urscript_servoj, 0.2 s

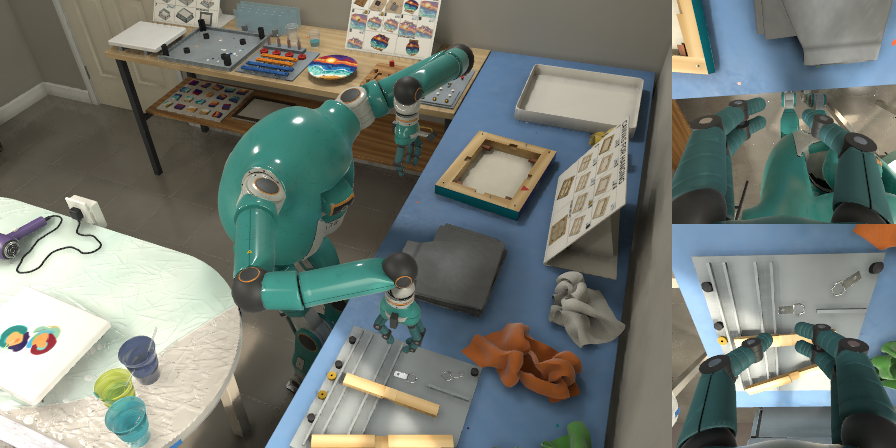R joints 91 81 -57 98 -84 95 -150, 513 -334 944, 0 0 -100, 99 15 0, 24, tips 0 -21 146, 12 20 146, -12 20 147. L joints 122 71 -57 136 -56 97 7, 293 137 1052, 0 1 -100, -1 -100 -1, 40, tips 0 29 146, 12 -28 147, -12 -28 147. Torso joints 415. Base. Camera 872 -1050 2027, -43 61 -67, 85 53 -7
servoj([1.5939, 1.4186, -1.0007, 1.7050, -1.4679, 1.6648, -2.6123]) # right
rq_move(206) # right
set_thumb([0.000, -0.021, 0.146]) # right
set_index([0.012, 0.020, 0.146]) # right
set_middle([-0.012, 0.020, 0.147]) # right
servoj([2.1269, 1.2358, -0.9988, 2.3767, -0.9836, 1.6875, 0.1249]) # left
rq_move(174) # left
set_thumb([0.000, 0.029, 0.146]) # left
set_index([0.012, -0.028, 0.147]) # left
set_middle([-0.012, -0.028, 0.147]) # left
set_torso([0.415])
set_base([0.000, 0.000, 0.0000])

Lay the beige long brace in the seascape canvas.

servoj([1.5847, 1.4325, -1.0002, 1.6881, -1.4677, 1.6596, -2.5566]) # right
rq_move(181) # right
set_thumb([0.000, -0.030, 0.146]) # right
set_index([0.012, 0.029, 0.146]) # right
set_middle([-0.012, 0.029, 0.147]) # right
rq_move(173) # left
set_base([0.000, 0.000, 0.0001])
